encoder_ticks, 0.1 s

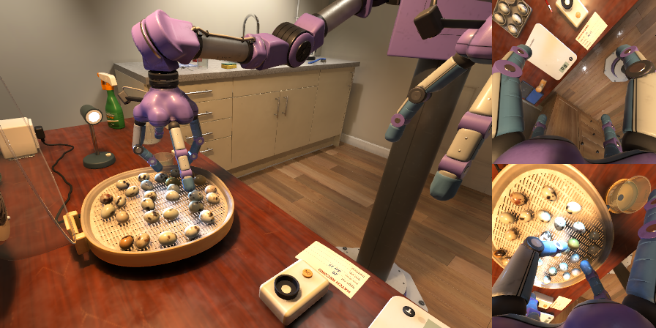R joints 52 25 42 55 -119 -123, 701 -553 121, 0 0 -100, -82 57 0, 44, tips 0 -31 179, 146 0 157, 0 32 179, -146 0 157. L joints 68 -23 39 45 -139 135, 737 -14 287, 0 0 -100, -45 -90 0, 195, tips 0 110 179, 110 0 179, 0 -110 179, -110 0 179. Camera 1136 -135 420, -80 -40 -45, -47 88 4
2640,2335,2524,2679,694,645,44,0,-31,179,146,0,157,0,32,179,-146,0,157,2821,1789,2495,2556,463,3589,195,0,110,179,110,0,179,0,-110,179,-110,0,179

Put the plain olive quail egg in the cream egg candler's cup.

2656,2332,2489,2663,711,623,40,0,-30,179,145,0,157,0,32,180,-145,0,157,2821,1789,2495,2556,463,3589,195,0,110,179,110,0,179,0,-110,179,-110,0,179
